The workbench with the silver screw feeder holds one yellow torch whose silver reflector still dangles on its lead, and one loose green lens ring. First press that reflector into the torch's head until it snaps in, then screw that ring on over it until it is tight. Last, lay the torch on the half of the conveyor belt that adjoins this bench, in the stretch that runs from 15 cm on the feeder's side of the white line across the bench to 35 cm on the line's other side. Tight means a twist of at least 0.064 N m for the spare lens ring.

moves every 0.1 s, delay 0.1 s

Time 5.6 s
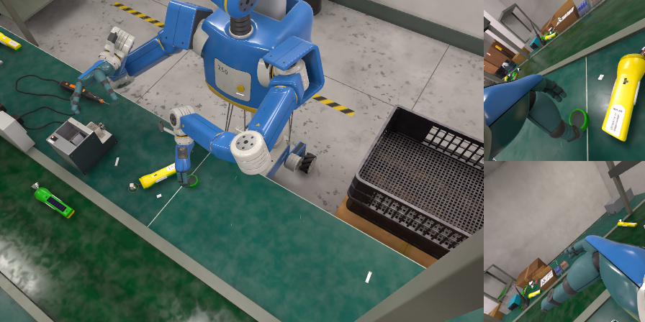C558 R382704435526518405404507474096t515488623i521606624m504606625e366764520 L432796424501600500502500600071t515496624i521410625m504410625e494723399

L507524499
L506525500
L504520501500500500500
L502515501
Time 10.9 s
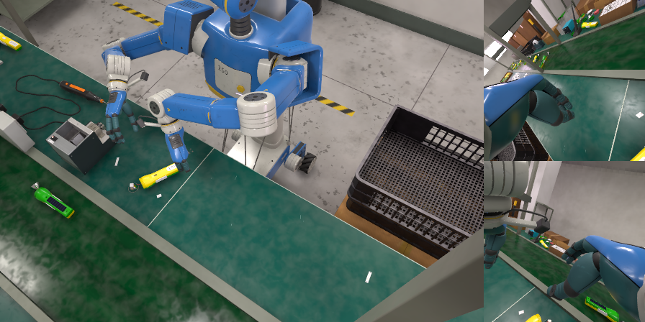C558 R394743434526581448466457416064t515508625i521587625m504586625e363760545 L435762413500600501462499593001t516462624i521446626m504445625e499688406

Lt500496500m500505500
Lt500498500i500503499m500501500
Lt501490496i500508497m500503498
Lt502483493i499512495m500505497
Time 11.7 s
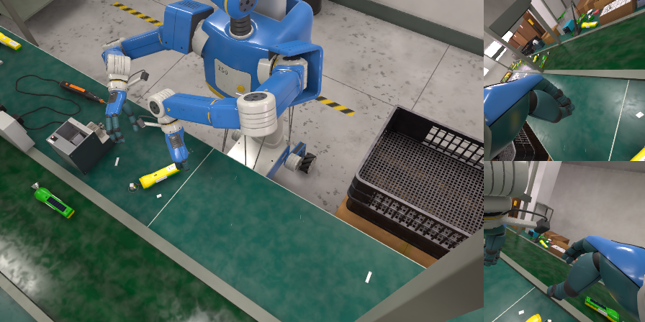C558 R394743434526581448466457416064t515508625i521587625m504586625e363760545 L435762413500600501462499593000t514455623i522450625m505450624e499688406

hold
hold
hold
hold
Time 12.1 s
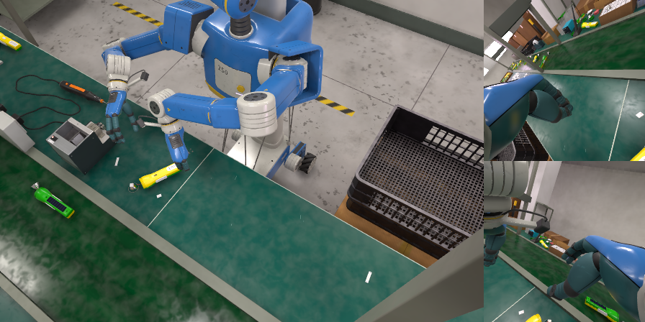C558 R394743434526581448466457416064t515508625i521587625m504586625e363760545 L435762413500600501462499593000t513455623i520450625m505450624e499688406

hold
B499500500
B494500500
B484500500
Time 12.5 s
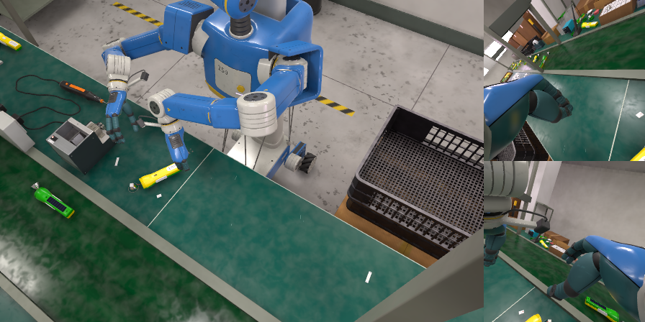C558 R394743434526581448466457416064t515508625i521587625m504586625e364760546 L435762414500600501462499593000t513455623i520450625m505450624e499688407

B473500500
B463500500
B455501500
B447501500
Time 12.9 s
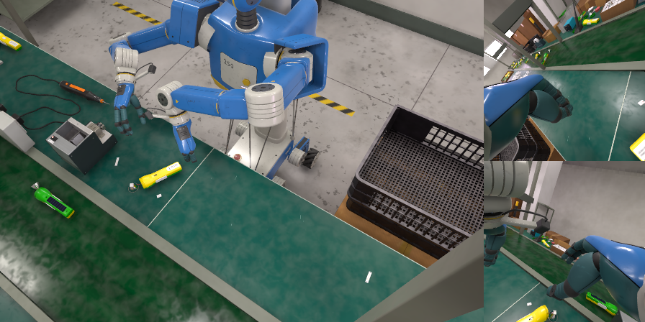C558 R402743446526581448466457416064t515508625i521587625m504586625e371760557 L443762425500600501462499593000t513455623i520450625m505450624e507688418

B440501500
B434500500
B431500500
B427500500
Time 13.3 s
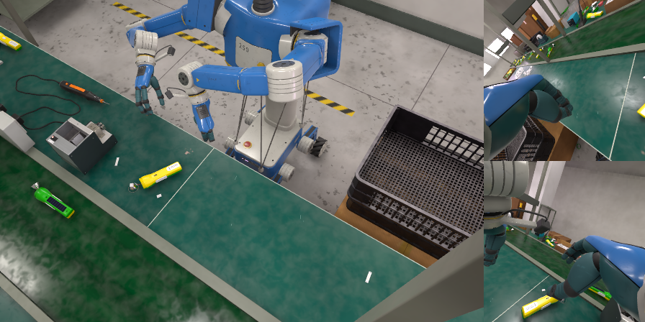C558 R417743467526581448466457416064t515508625i521587625m504586625e386760578 L458762446500600501462499593000t513455623i520450625m505450624e522688439

B426501500
B427501500
B430501500
B434501500
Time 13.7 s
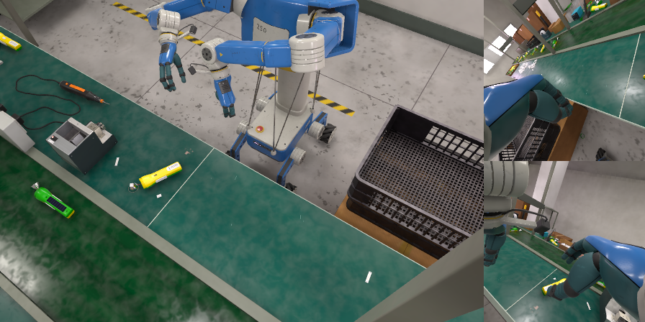C558 R434743492526581448466457416064t515508625i521587625m504586625e403760603 L475762471500600501462499593000t513455623i520450625m505450624e539688464

B440501500
B445500500
B454500500
B462500500
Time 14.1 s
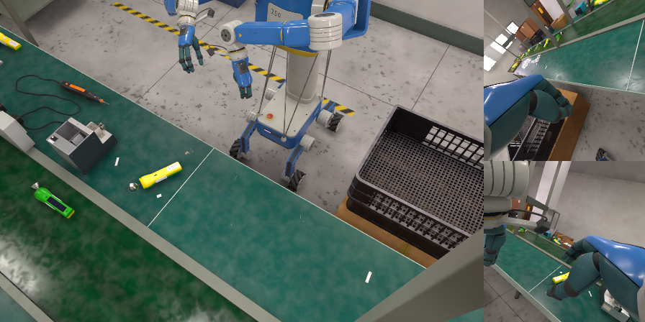C558 R447743511526581448466457416064t515508625i521587625m504586625e416760621 L488762490500600501462499593000t513455623i520450625m505450624e552688482

B473500500
B483500500
R500500498
hold
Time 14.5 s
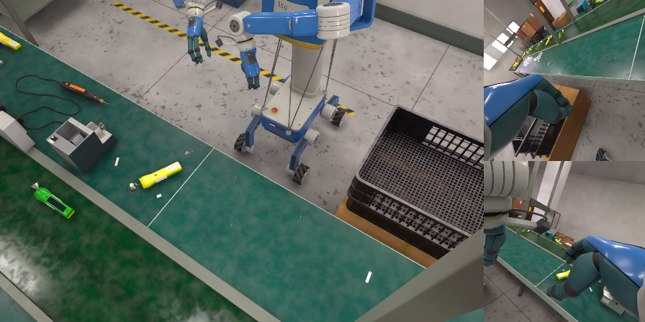C558 R452743517526581448466457416064t515508625i521587625m504586625e421760628 L493762496500600501462499593000t513455623i520450625m505450624e557688489

hold
hold
hold
hold
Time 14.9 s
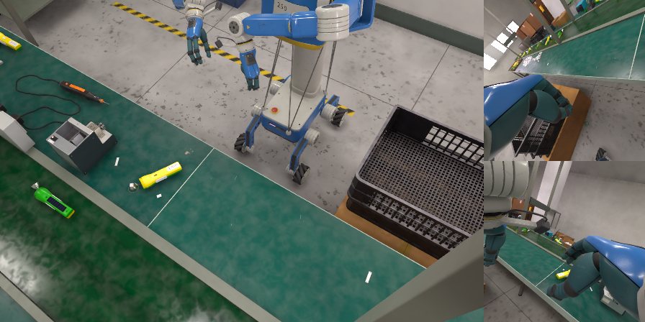C558 R451743517526581448466457416064t515508625i521587625m504586625e421760628 L493762496500600501462499593000t513455623i520450625m505450624e557688489

hold
hold
hold
B500500504
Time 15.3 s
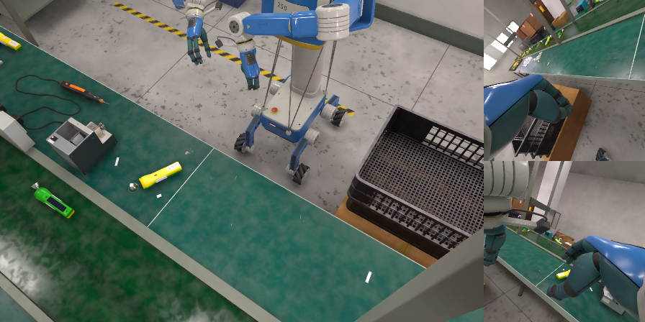C558 R451743517526581448466457416064t515508625i521587625m504586625e421760628 L493762496500600501462499593000t513455623i520450625m505450624e556688489

B501499511
B501498520
B502497528
B502497535
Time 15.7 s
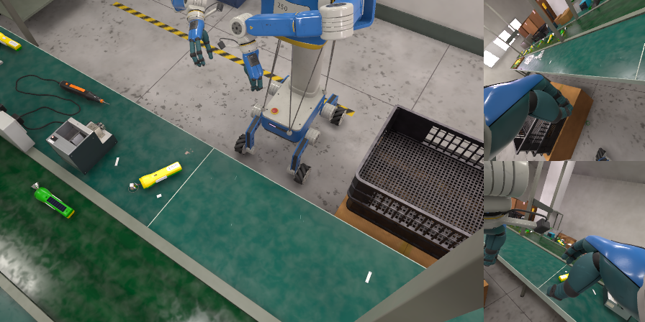C558 R455743512528581449470457415064t515508625i521587625m504586625e419760621 L497762493500600501458499591000t513455623i520450625m505450624e562688489

B503497542
B503496549
B503495557
B503495563
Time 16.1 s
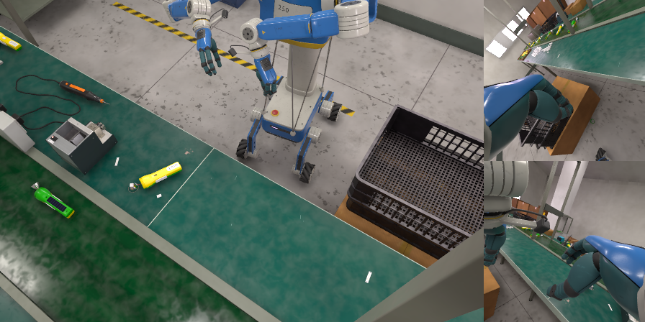C558 R467743499535581454482457411064t515508625i521587625m504586625e416760602 L511762486500600501446499584000t513455623i520450625m505450624e575688491

B504495568
B505494573
B505493578
B505493582
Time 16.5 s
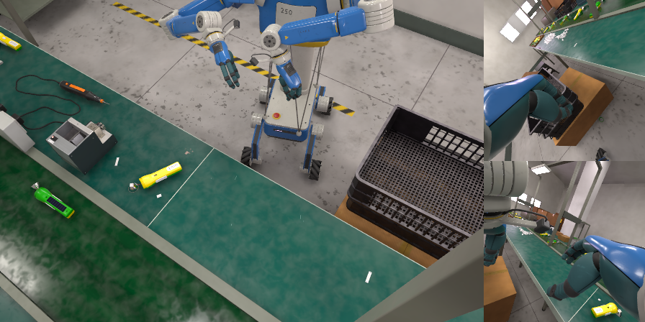C558 R487743484544581462501457410064t515508625i521587625m504586625e416760574 L533762480500600501430499571000t513455623i520450625m505450624e594688498

B506493584
B506493586
B506493588
B505493589
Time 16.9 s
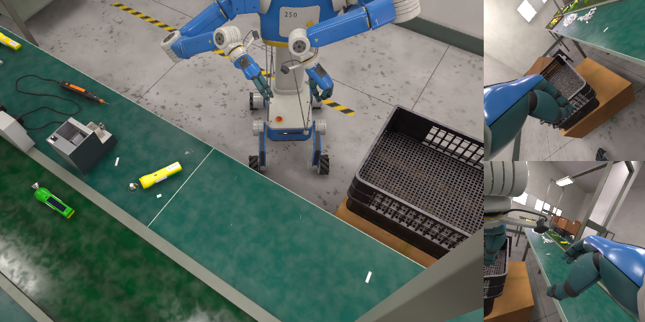C558 R514743470552581474523457413064t515508625i521587625m504586625e424760541 L560762478500600501415499552000t513455623i520450625m505450624e616688511

B505493588
B506492589
B506492588
B505493585
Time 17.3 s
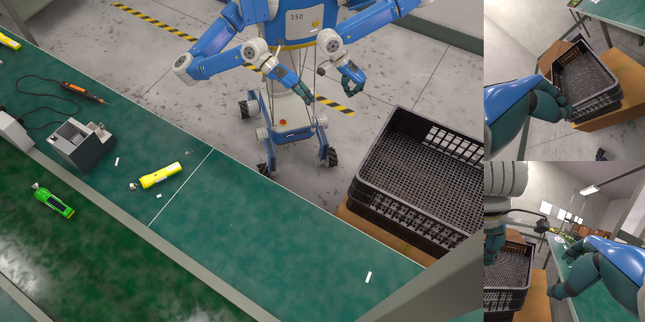C558 R545743465557581487544457421064t515508625i521587625m504586625e439760511 L587762484499600501404499529000t513455623i520450625m505450624e633688529

B505494582
B505494578
B505494574
B504494570
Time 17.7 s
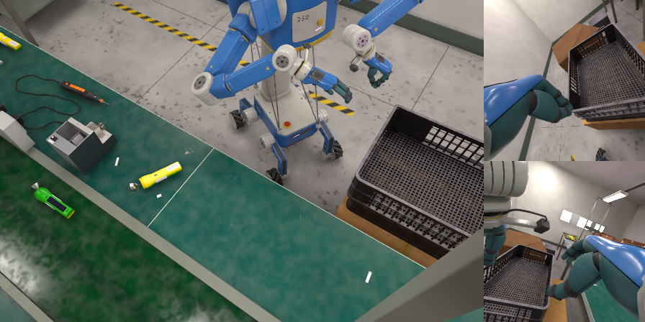C558 R573743466558581500560457433064t515508625i521587625m504586625e460760488 L610762494499600501400499507000t513455623i520450625m505450624e644688548

B504494564
B504495558
B503496550
B502496544
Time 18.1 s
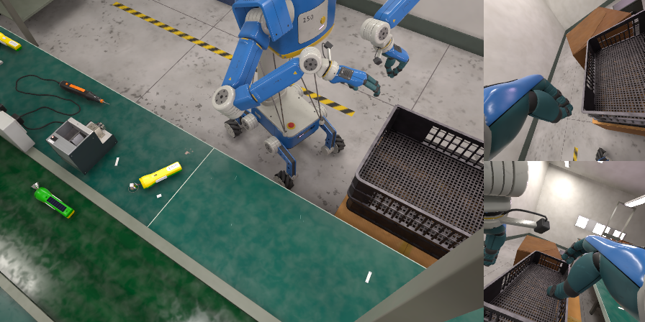C558 R593743471557581510571457444064t515508625i521587625m504586625e478760473 L625762505499600500401499490000t513455623i520450625m505450624e650688564

B502497536
B502498529
B502498522
B501498513
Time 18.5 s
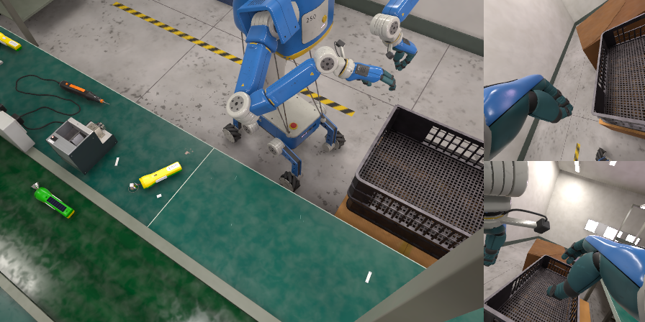C558 R603743476556581515575457450064t515508625i521587625m504586625e488760467 L632762512499600500402499481000t513455623i520450625m505450624e651688573

hold
hold
hold
hold
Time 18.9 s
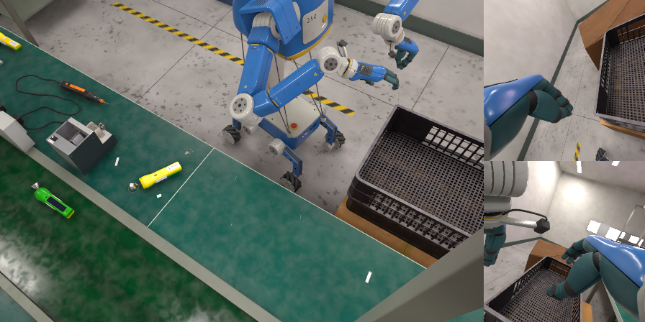C558 R604743476556581515576457451064t515508625i521587625m504586625e489760467 L632762512499600500402499480000t513455623i520450625m505450624e651688574

hold
R498510499497496501500t500496500i500503500m500503500 L496496512
R494522496493492502500 L492493525
R489537492489486503500m500503500 L486490541e499478523
R486545490487483503500 L484489549e498474528
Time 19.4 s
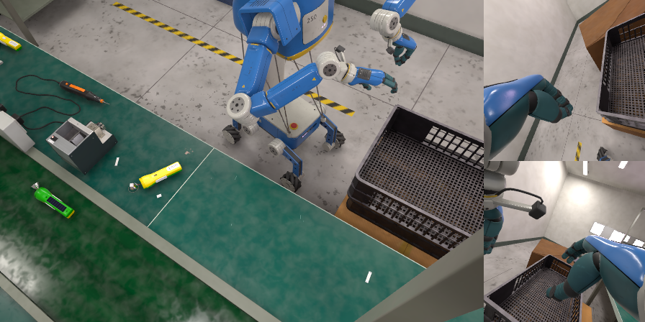C558 R602751474553584514581456462070t515504625i521589625m504589625e484761469 L630761520499600500402499481000t513455623i520450625m505450624e652685578

R484552488485481503500 L484489548e498478528
R484555488485481504500 L487492541e502489523
R485558489484480504500 L491494530
R486558490484480504500 L494496520
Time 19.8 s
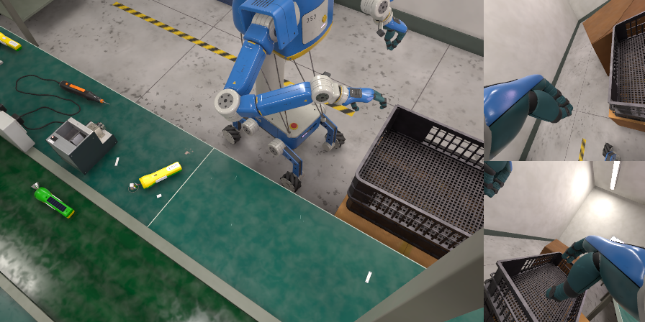C558 R596772470545589510589456492070t515504625i521589625m504590625e474762474 L625758536499600500402499481000t513455623i520450625m505450624e653678588

R485558490484480504500 L496497511
R485555489485480504500
R484555488484480505500
R485555489484480504500
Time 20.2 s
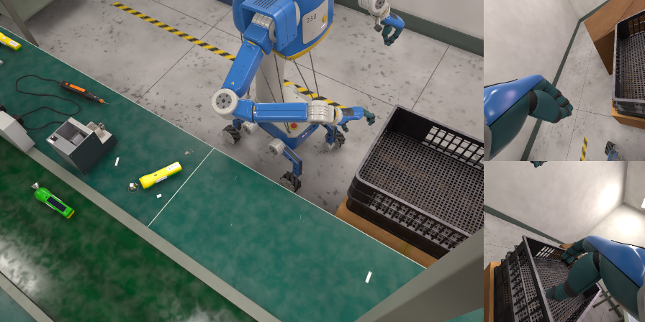C558 R590794465538593503590463523070t515504625i521589625m504590625e472766478 L624757538499600500402499481000t513455623i520450625m505450624e653678589

R485555490484480504500
R485555491484480504500
R486555491484480504500
R486555490484480504500
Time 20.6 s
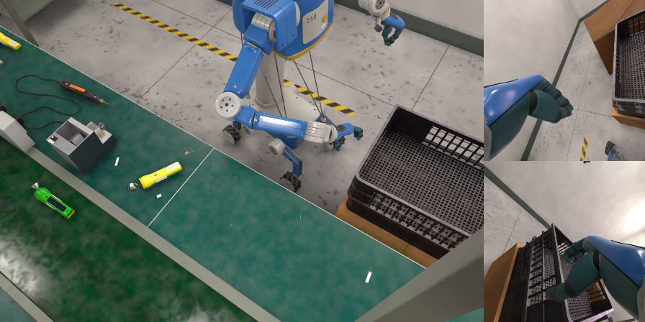C558 R584816461533594494582475552070t515504625i521589625m504590625e474773480 L624757538499600500402499480000t513455623i520450625m505450624e653678589

R485555488484481505500
R483554487484481505500
R484548489486483504500
R487539492488486503500
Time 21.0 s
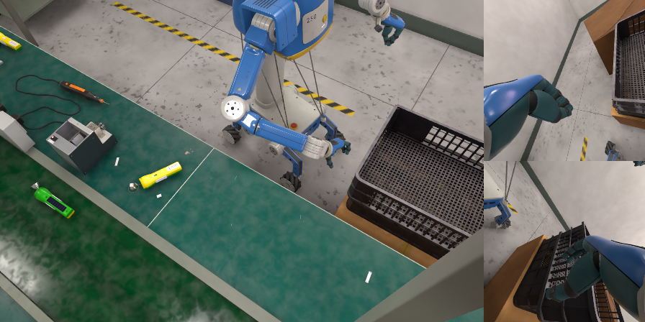C558 R577837456530594483567492574070t515504625i521589625m504590625e479777481 L624757538499600500402499480000t513455623i520450625m505450624e653678589

R492528495491490502500
R495518497494493502500
R497509499497496501500
hold
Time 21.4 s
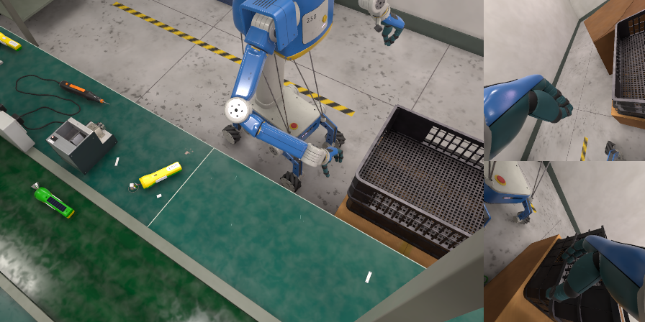C558 R575846454530593478558500581070t515504625i521589625m504590625e481779482 L624757538499600500402499480000t513455623i520450625m505450624e653678589

hold
R500498501
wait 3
R501497501
hold
hold
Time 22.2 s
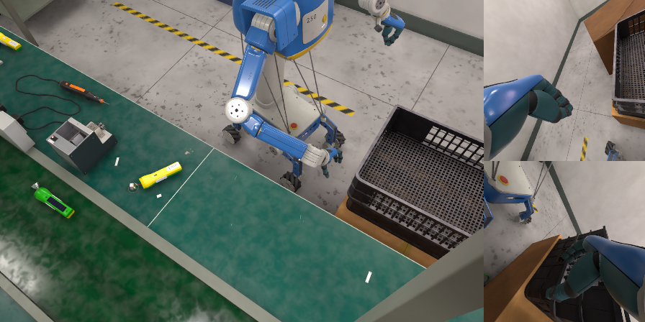C558 R575846454530593478558500581070t515504625i521589625m504590625e481779482 L624757538499600500402499480000t513455623i520450625m505450624e653678589

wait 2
R500500501 L500501501
R500503501e500504499 L500504501e500505500
R500507502e500508499 L500508502e500509500
R500510501e500512499 L500511502e500513501
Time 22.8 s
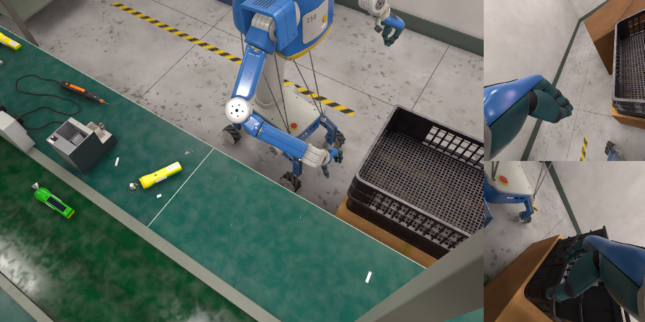C558 R575847454530593478558500581070t515504625i521589625m504590625e481781482 L624758538499600500402499481000t513455623i520450625m505450624e653680589

R500513501e500516500 L500514501e500516500
R500518501e500520500 L500518501e500520500
R500521501e501523500 L500521501e500523500
R500525501e501525500 L500525502e501525499
